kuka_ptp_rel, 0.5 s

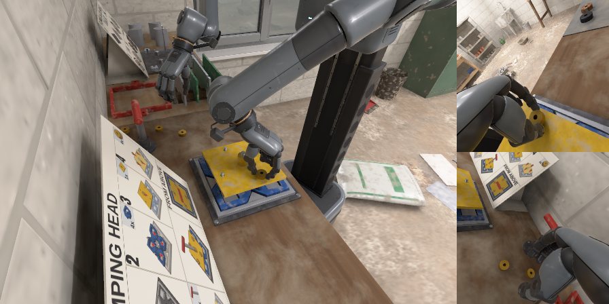R joints 36 87 -62 126 40 -41 56, 528 -255 914, 0 0 -100, 96 26 0, 45, tips 17 16 124, 26 78 125, 6 78 125, -15 78 121. L joints 95 24 -126 58 -61 88 -15, 536 131 863, 0 0 -100, 59 -81 0, 10, tips 17 -28 123, 25 -64 124, 6 -45 63, -14 -43 56. Torso joints 684. Camera 906 402 1324, -51 -55 -66, -75 66 2

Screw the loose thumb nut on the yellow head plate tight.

R: GRIP(45.8)
L: PTP_REL {A1 -2.83, A2 0.51, A3 1.50, A4 -4.75, A5 5.50, A6 2.59, A7 7.59}
L: GRIP(0.0)
L: SET_thumb({thumb_x -1.9, thumb_y 19.4, thumb_z 5.0})
L: SET_index({index_x 0.9, index_y -17.0, index_z 5.7})
